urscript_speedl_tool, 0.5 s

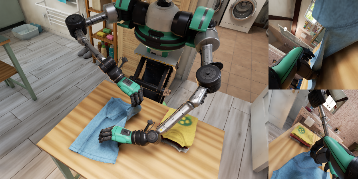R 49 601 532, 24 96 -15, 82 -28 -50, 0, tips 16 45 121, 20 58 125, 5 55 124, -13 52 122, -28 53 109. L -71 708 378, -57 82 -6, 78 51 -36, 55, tips 15 -13 125, 21 -82 125, 4 -84 125, -13 -81 122, -27 -83 109. Base. Camera 745, 4 70 71, 100 -6 0

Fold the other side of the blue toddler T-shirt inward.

speedl(in_tool([-0.002, -0.001, 0.009, 0.00, 0.00, 0.00]), a=5) # right
rq_move(255) # right
set_thumb([0.000, 0.000, 0.000]) # right
set_index([0.000, 0.000, 0.000]) # right
set_middle([0.000, 0.000, 0.000]) # right
set_ring([0.000, 0.000, 0.000]) # right
set_little([0.000, 0.000, 0.000]) # right
speedl(in_tool([-0.054, 0.015, 0.014, -0.18, -0.19, 0.02]), a=5) # left
rq_move(130) # left
set_thumb([0.000, 0.002, 0.002]) # left
set_index([0.000, 0.001, 0.000]) # left
set_middle([0.000, 0.002, 0.000]) # left
set_ring([0.000, 0.006, 0.000]) # left
set_little([0.000, 0.008, 0.000]) # left
set_base([0.000, 0.000, 0.000])
